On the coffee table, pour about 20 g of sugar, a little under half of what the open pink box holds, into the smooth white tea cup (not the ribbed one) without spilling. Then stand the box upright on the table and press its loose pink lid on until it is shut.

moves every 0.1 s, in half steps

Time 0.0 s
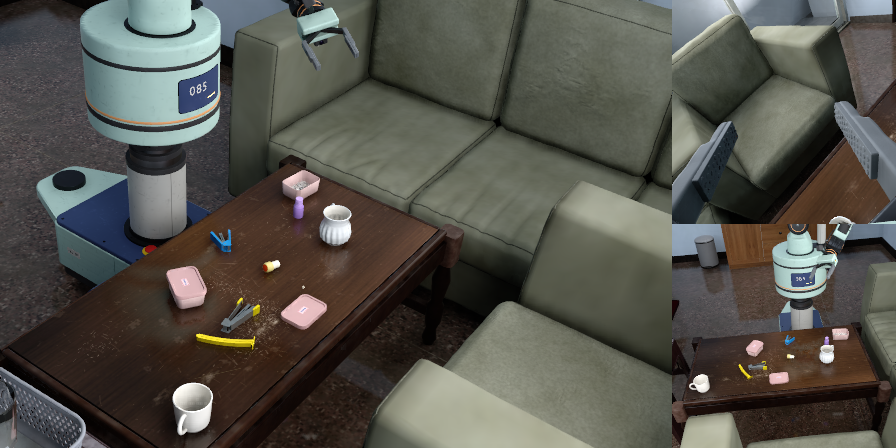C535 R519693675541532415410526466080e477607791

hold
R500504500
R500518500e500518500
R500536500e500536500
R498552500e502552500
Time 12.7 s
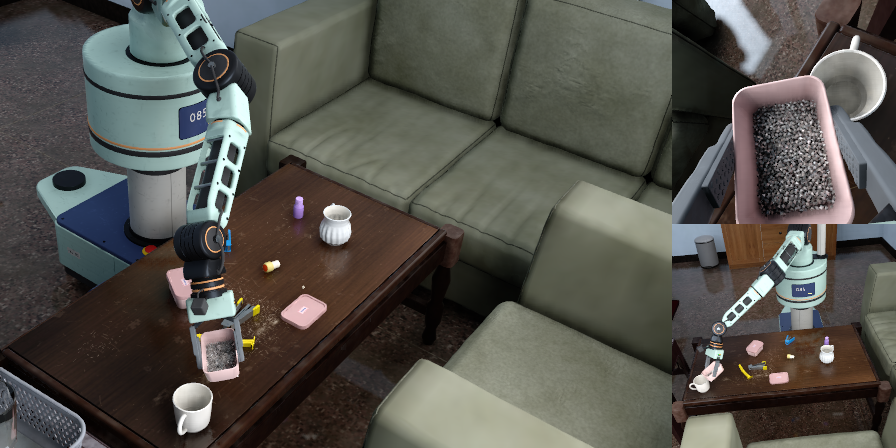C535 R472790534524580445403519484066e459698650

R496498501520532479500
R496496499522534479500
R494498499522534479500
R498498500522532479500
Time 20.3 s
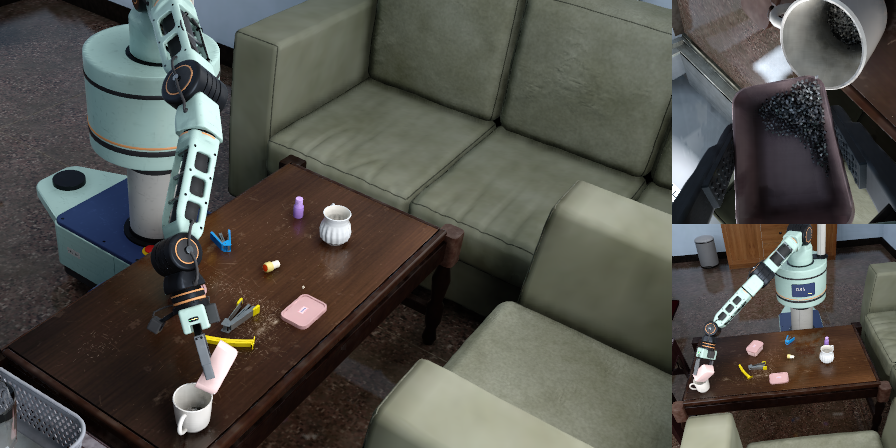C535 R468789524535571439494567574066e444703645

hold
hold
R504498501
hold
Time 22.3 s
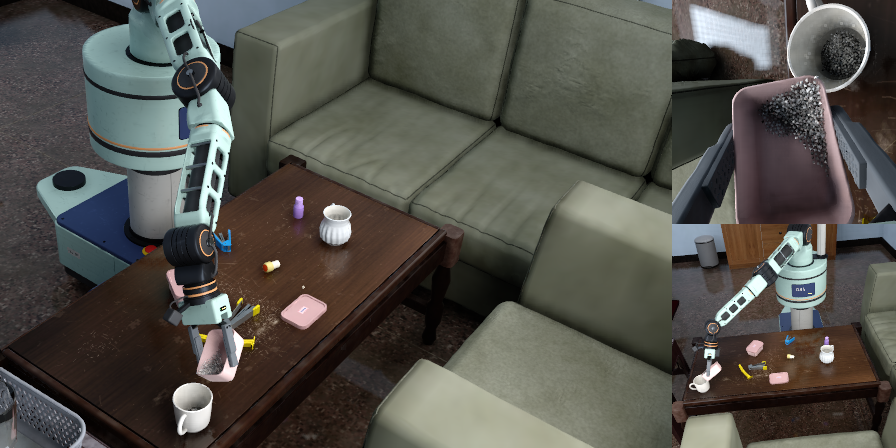C535 R471790533528585456418545535066e449702646

R497502504486466524500
R499502506484468526500
R499504508480472525500
R500502510476474526500e561486526
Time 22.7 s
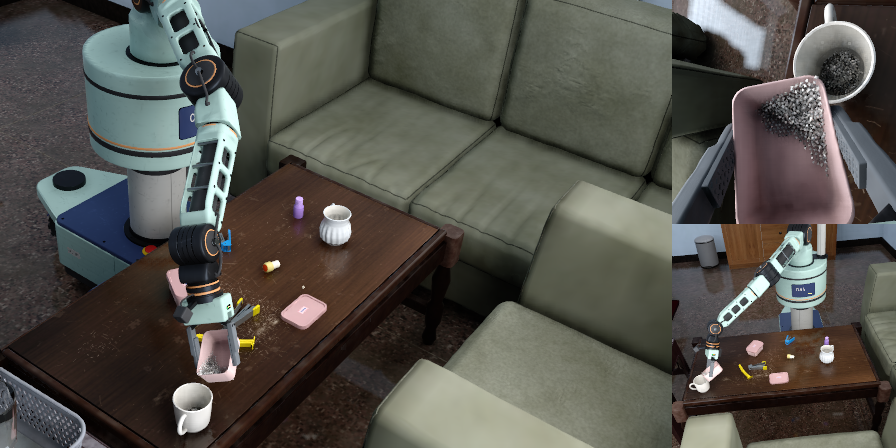C535 R471791534524585453407533513066e454701648

R498502514474476526500
R500502514472476526500
R500502512472478526500
R498502514472478526500
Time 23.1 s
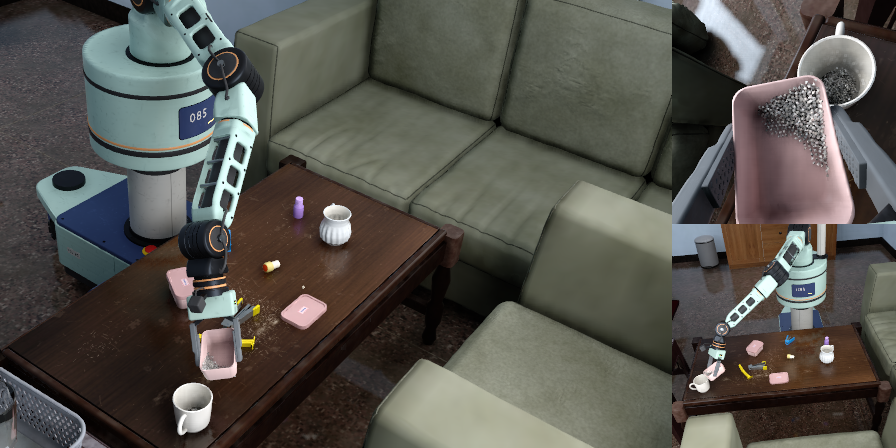C535 R471791536519580443402521496066e465698654

R504504529474482526500
R508506550476488525500
R518506580483504520500
R522506603490520511500
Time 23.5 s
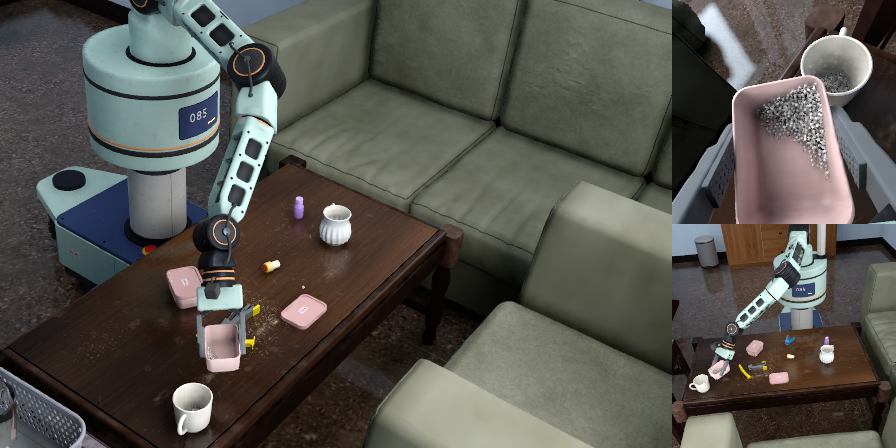C535 R472793544512572431401502485066e478699664

R526504619495532503500
R527506626498536502500
R527508626500536500500
R527510626502536500500
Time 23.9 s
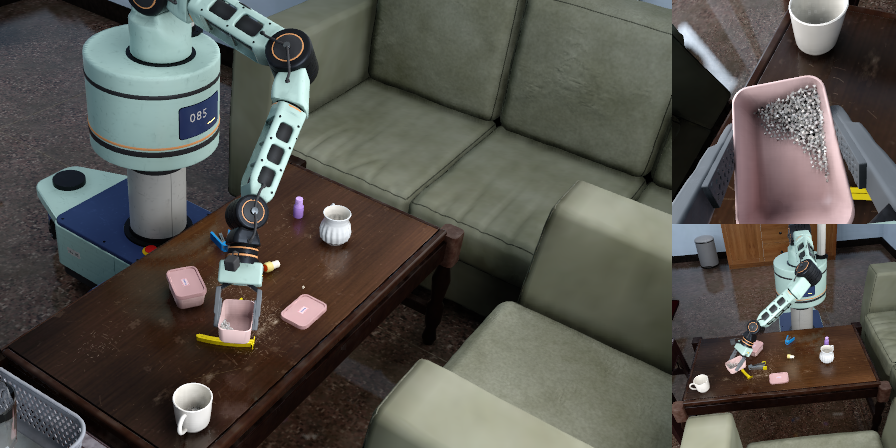C535 R476794566497570429400501505066e495696683

R527508626502538500500
R529508626502538500500
R528508628500538500500
R528508628500536500500
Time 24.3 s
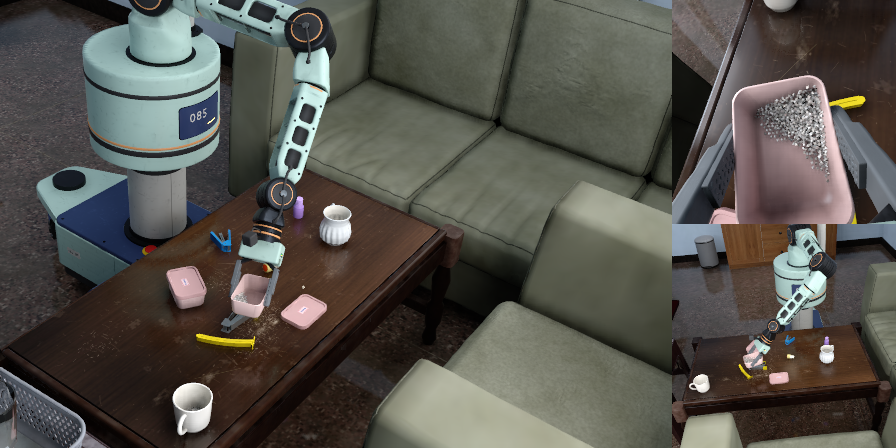C535 R481795589481570432404500528066e504688698

R528510628500536500500
R529512626502536500500
R528530616500534498500
R524552603500530500500
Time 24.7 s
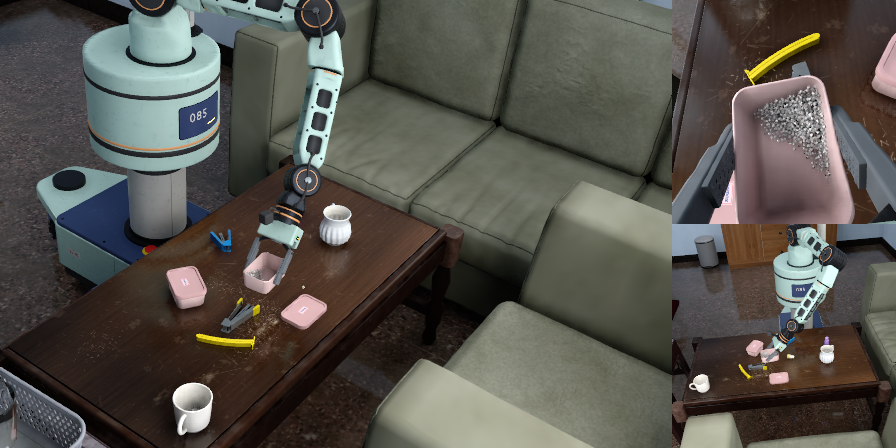C535 R485798612466570438412500548066e508682709

R516574567500520500500
R509582532
R501570506
R500552502500502498514
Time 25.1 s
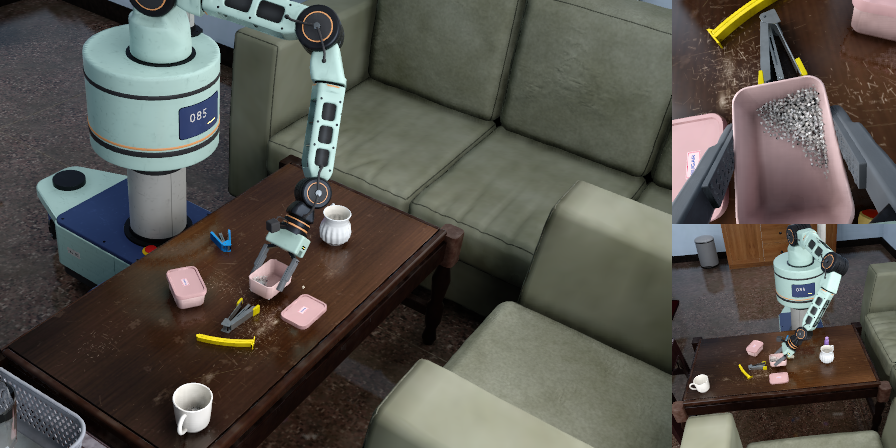C535 R487812620460570441417500556066e508692711

R502526500500500498500
hold
hold
R500498500
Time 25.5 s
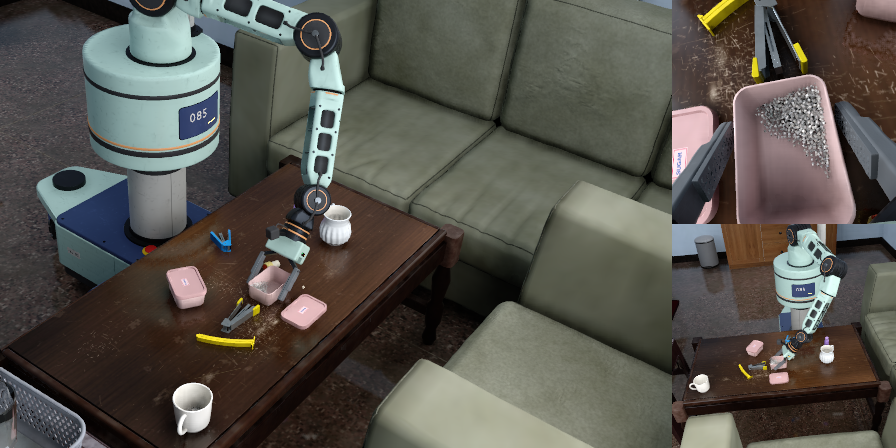C535 R487815621461571441417500556080e508695710

hold
hold
hold
hold
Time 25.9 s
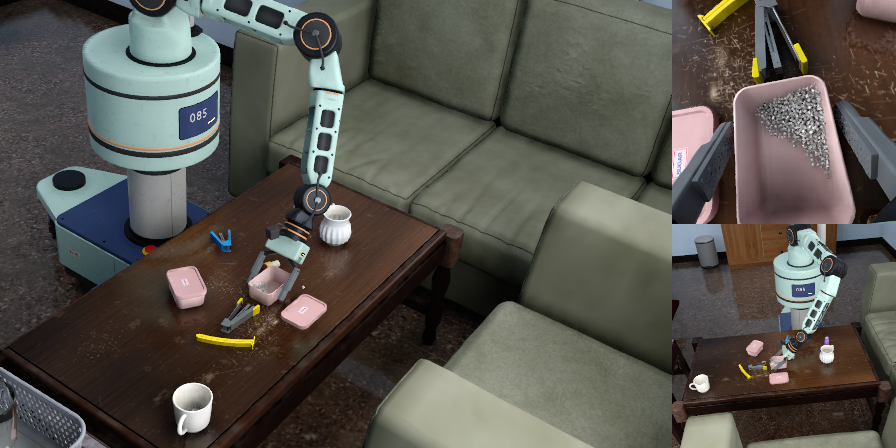C535 R487815621461571441417501556080e508695711

R502480502
R506458503
R519434497
R534428487498500502500
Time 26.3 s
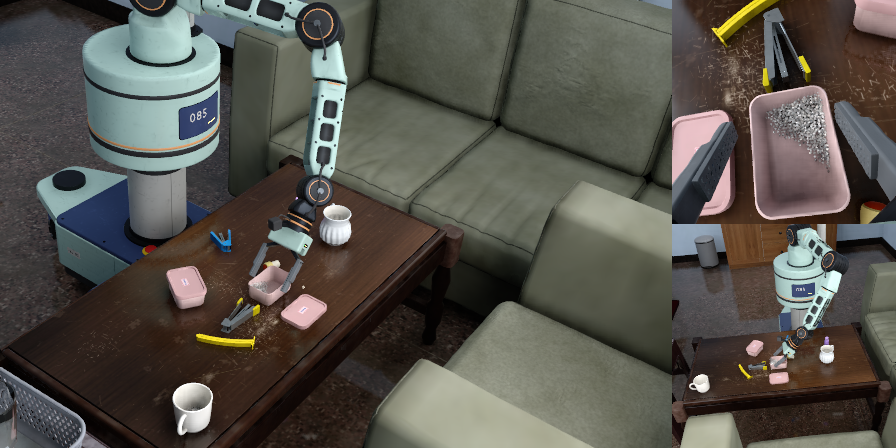C535 R489807620461571441417501555080e508690711

R559446471
R580472458495502503500
R587494449
R581506452495500503500
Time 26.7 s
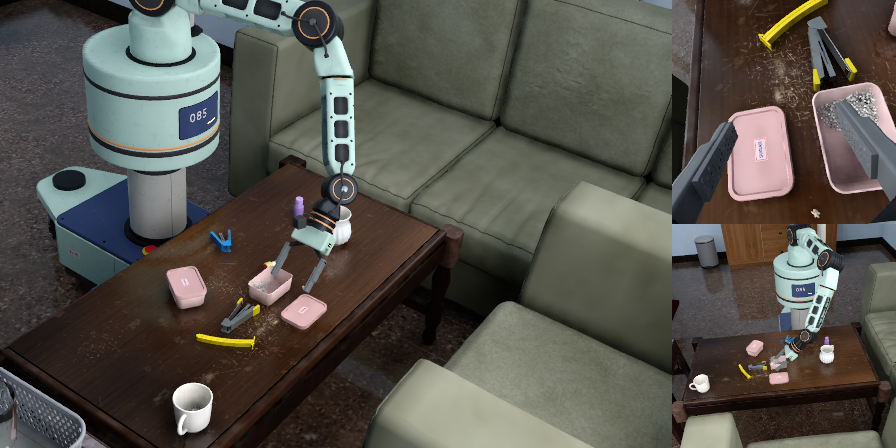C535 R503802613459569440417500556080e507686706

R558516465
R536526479
R513520492500500500500
R505510497
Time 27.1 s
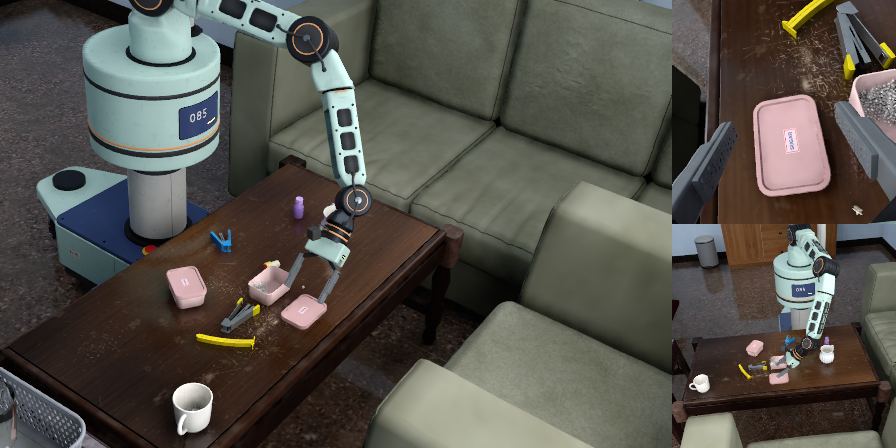C535 R510806609459568439417500556080e504694701

hold
hold
R502518498
R504538499
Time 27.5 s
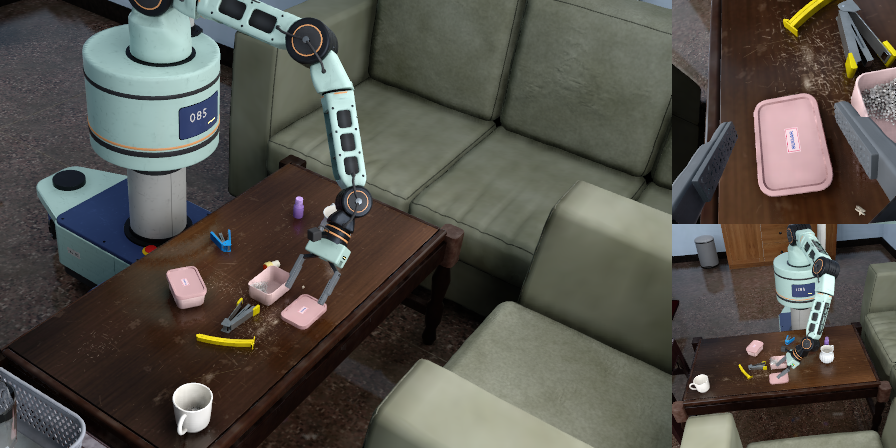C535 R510806609459568439417500556080e504694700

R504552499
R502548498
R502540500
R500532500
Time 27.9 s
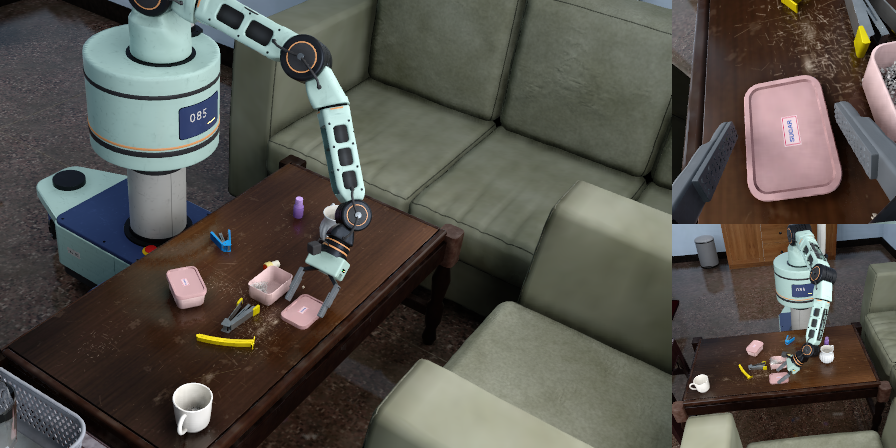C535 R510815609459568439417500556080e502704698

R500520500
hold
hold
R502498500500500500482
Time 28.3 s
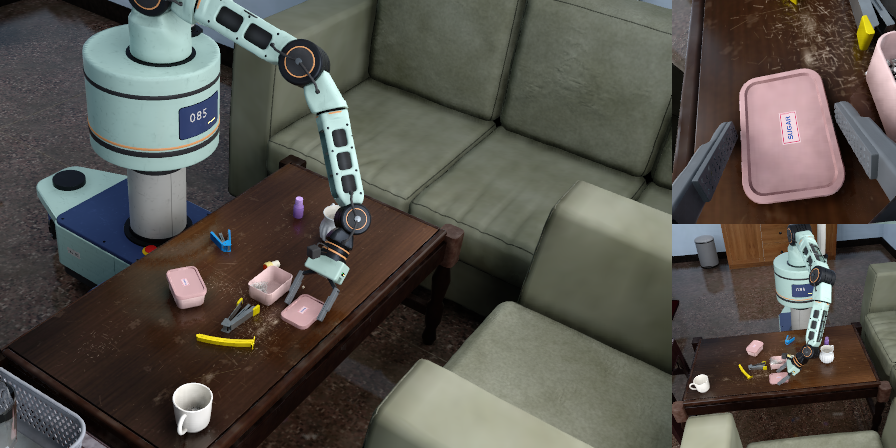C535 R510818609459568439417500556080e501706698

hold
hold
hold
hold
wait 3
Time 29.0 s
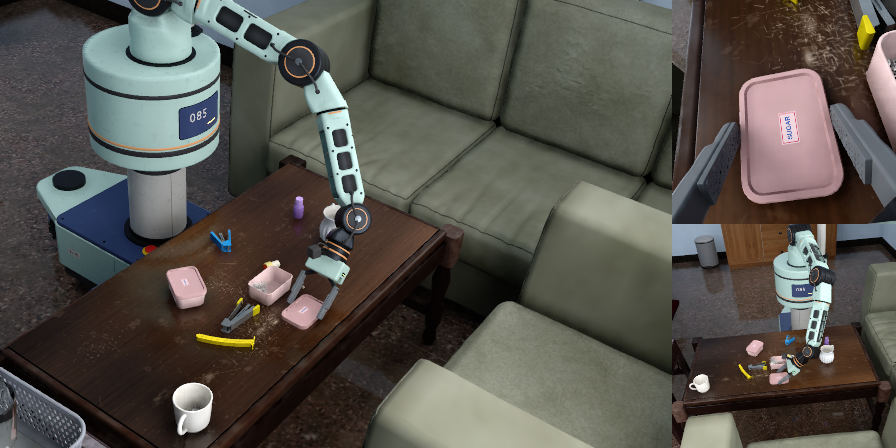C535 R510818609459568439417500556072e501706698

R500478500
R498454500
R495426503
R489420508
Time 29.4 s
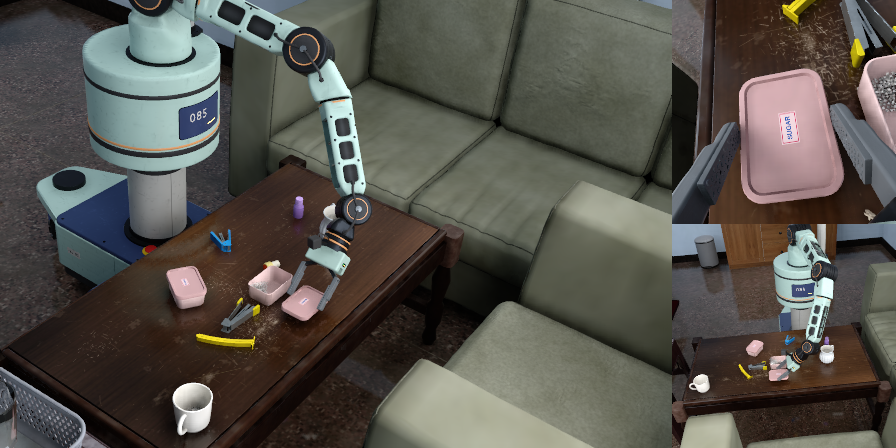C535 R510811609459568439417500556072e503699699

R479436515
R475460518
R478484513
R489494506500498502500
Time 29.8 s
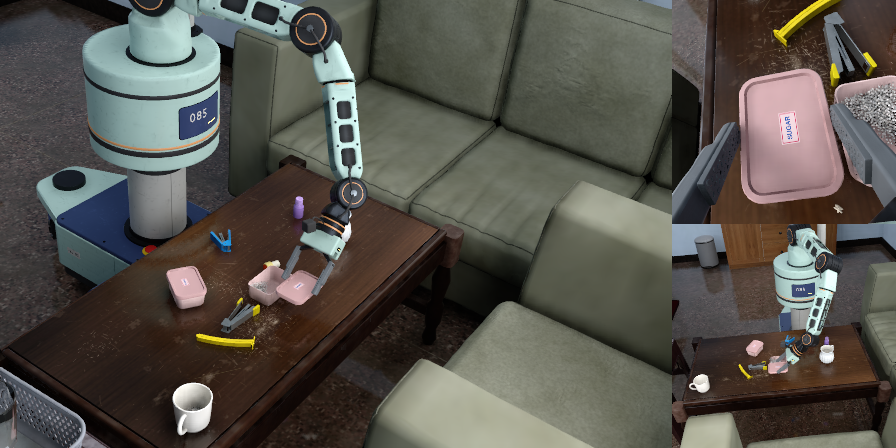C535 R506802612459568439417500556072e506689703

hold
hold
R500498500
R498498502
R481500515
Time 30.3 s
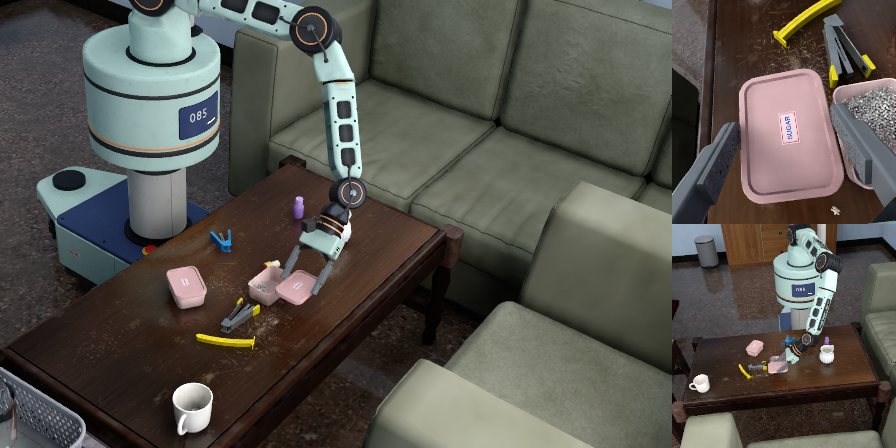C535 R506802612459567439417500555072e506689704

R461500530e514492541
R438502549e519490558
R428502557e520492566
R433512552e514500553
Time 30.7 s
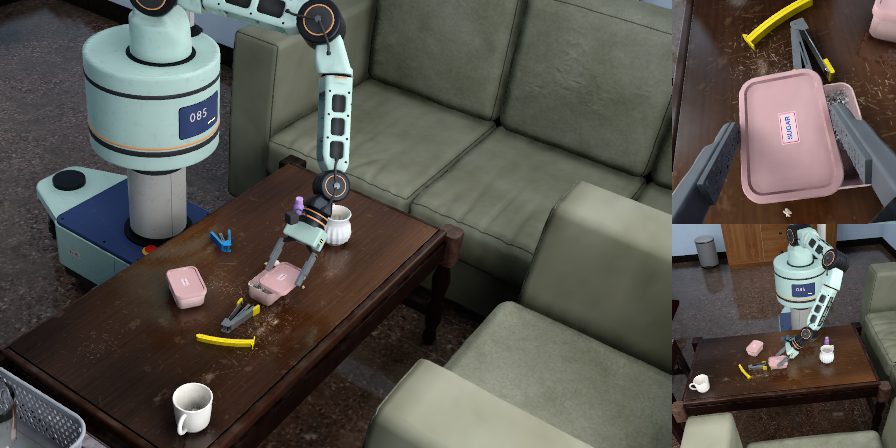C535 R497803619459568438416500555072e509687712

R449520539e508512538
R472528522500502500500e502520514
R486526510
R500520502
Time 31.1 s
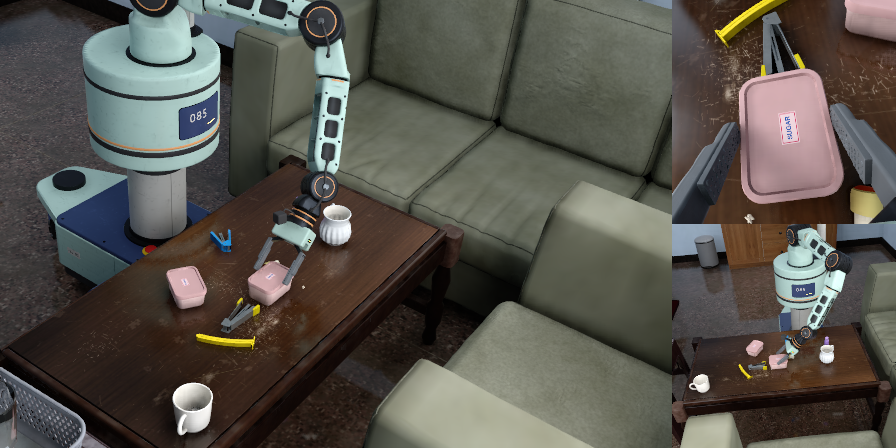C535 R490808624459567439417500556072e510690717

R500514500
R502512500
R500512502
R500516502
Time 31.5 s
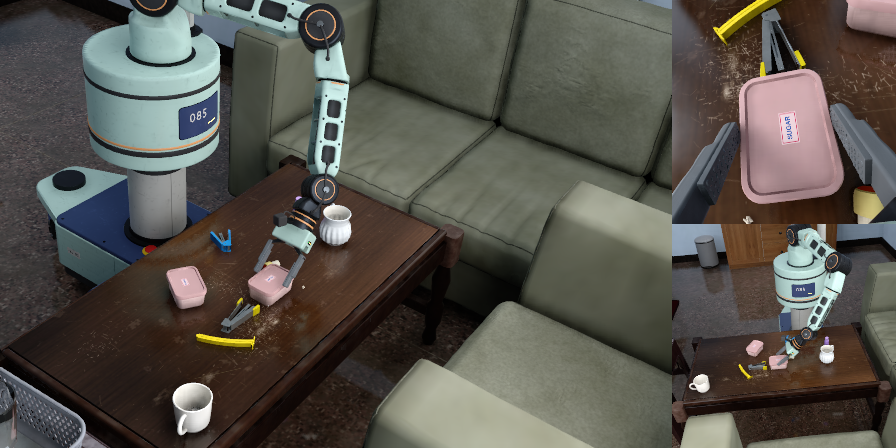C535 R490809624459567438417500556072e510692717

R500518502
hold
hold
R500508502
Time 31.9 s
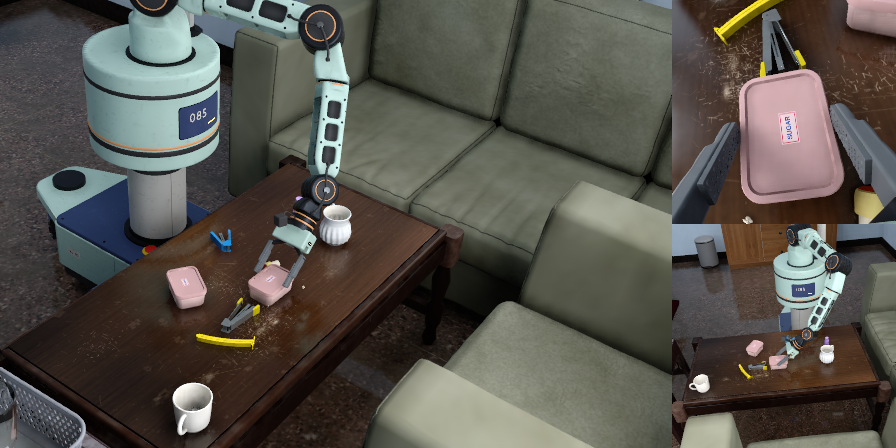C535 R490809624458566438417500556072e510693717

R500502502505498497514
R500500502
R500500502502500498500
hold
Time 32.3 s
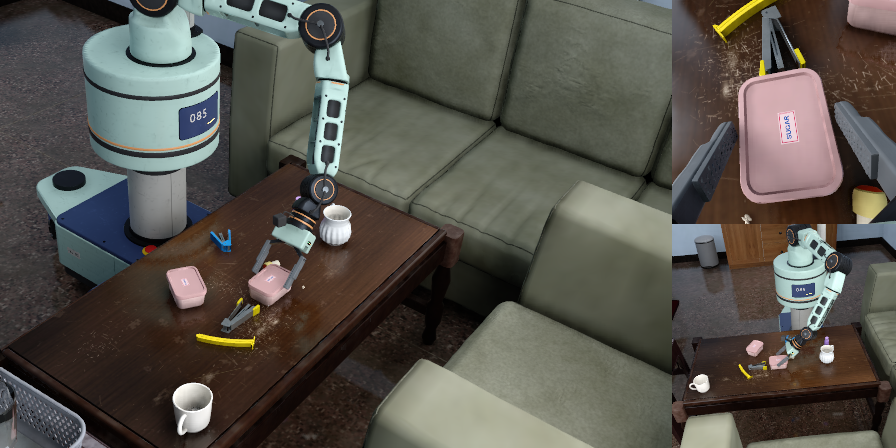C535 R490809624459567438417500555080e510692717

R500496500
R498478500
R500456500
R505430507
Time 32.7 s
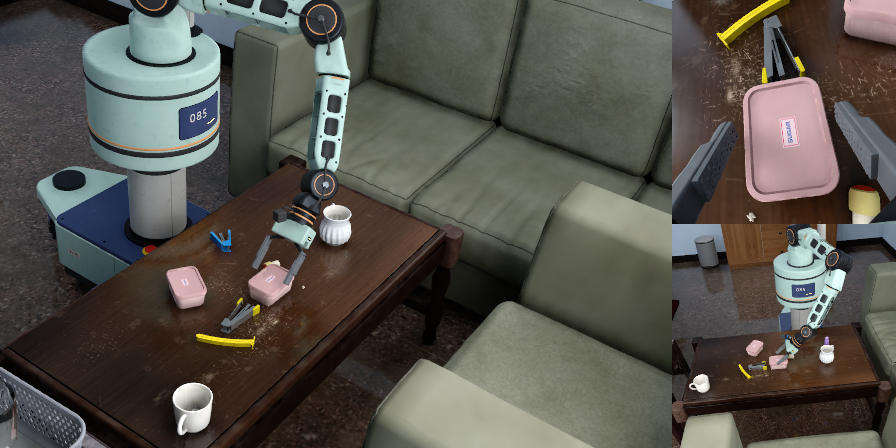C535 R490804624459568438417500555080e510689717

R512414516
R518408527
R521414534
R521432532
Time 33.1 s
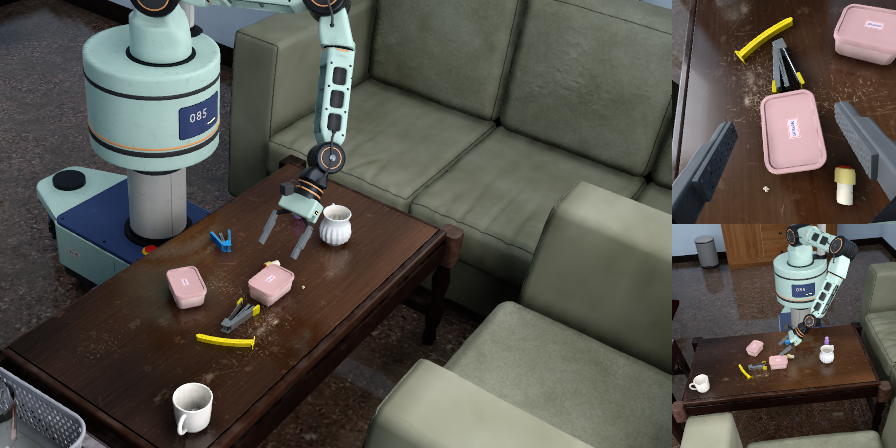C535 R493789629460568438417501555080e511674722

R514452525
R508474513
R501488506500500500500
hold
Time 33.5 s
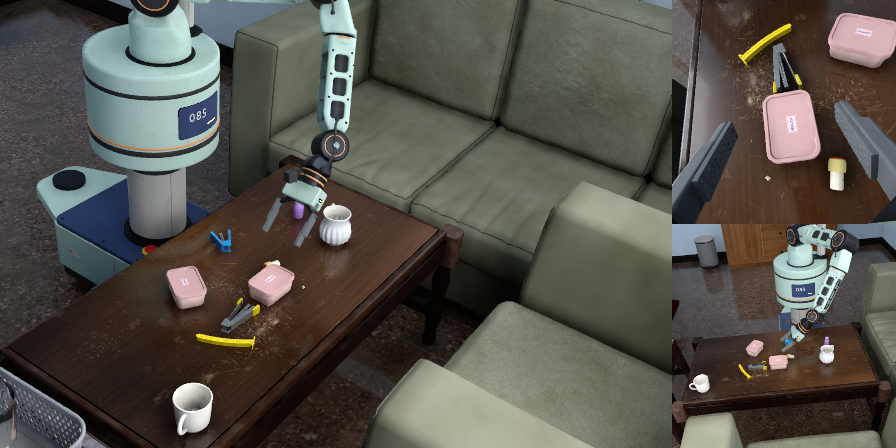C535 R494784632459568439417500555080e510668725

R500500498
R502498500
R502500500
hold
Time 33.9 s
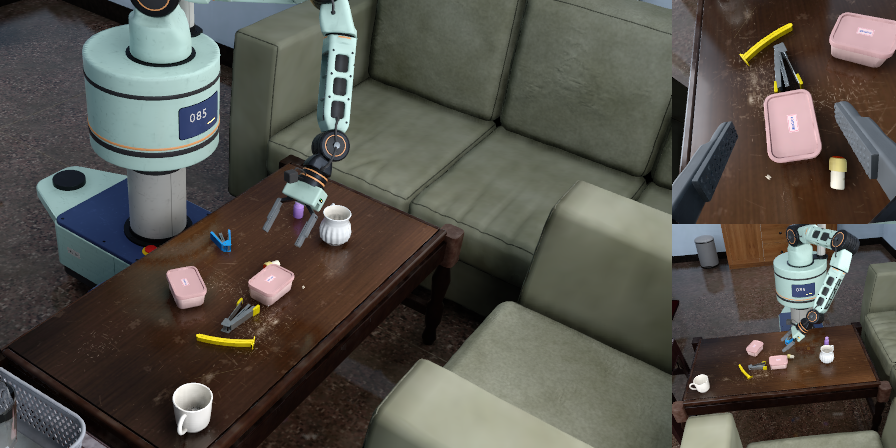C535 R495784632460568438417500555080e511668725

R502500500
R500500500
hold
hold
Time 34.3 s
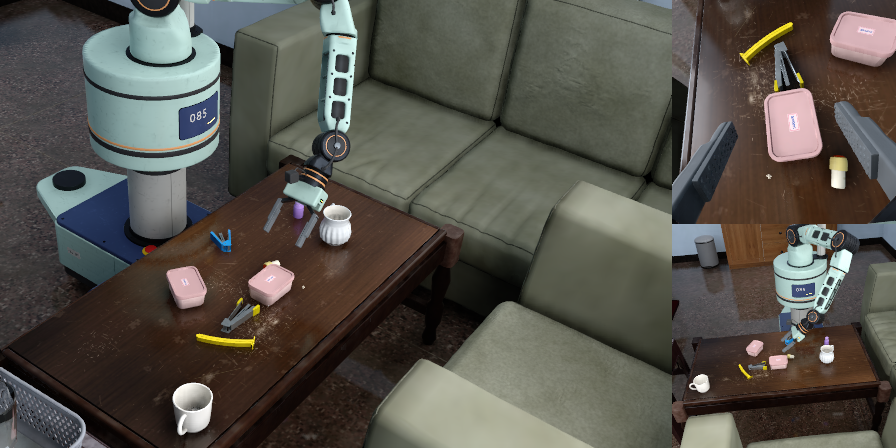C535 R495784632460568438417500555080e511668725

hold
hold
hold
hold
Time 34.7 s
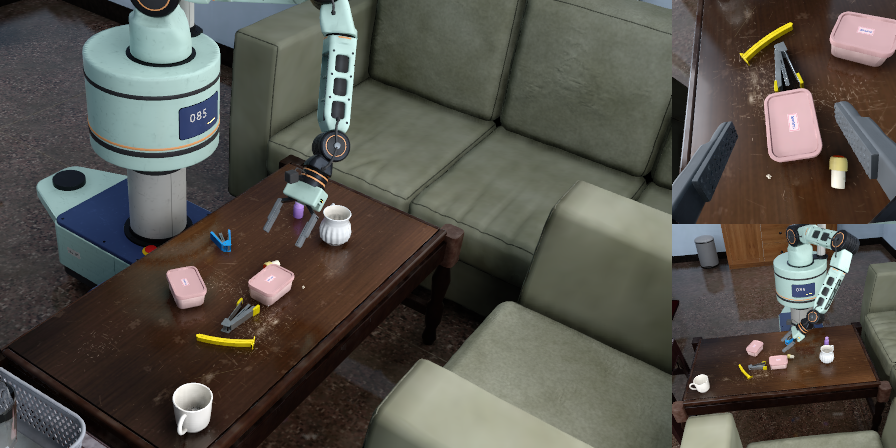C535 R495784632460568438417500555080e511668725

done
